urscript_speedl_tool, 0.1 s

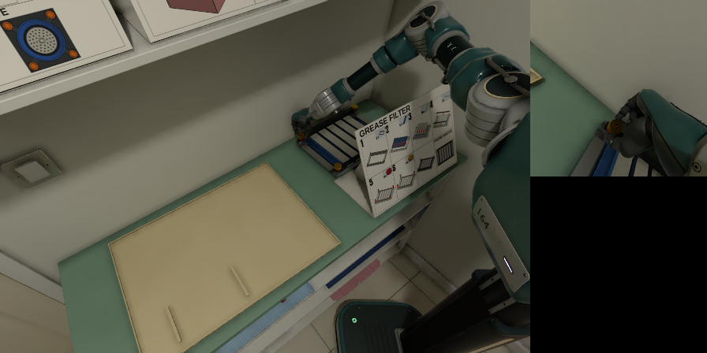R 90 739 843, 0 100 0, -66 0 75, 16, tips 16 25 123, 15 66 125, 7 45 69, -10 42 62, -21 41 56. Base. Camera 1649, -5 76 65, 100 7 0

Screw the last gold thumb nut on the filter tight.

speedl(in_tool([0.000, 0.000, 0.000, 0.00, 0.00, 0.00]), a=5)
rq_move(224)
set_thumb([-0.059, 0.033, -0.001])
set_index([0.060, -0.036, 0.000])
set_middle([0.000, 0.000, 0.000])
set_ring([0.000, 0.000, 0.000])
set_little([0.000, 0.000, 0.000])
set_base([0.000, 0.000, 0.00])
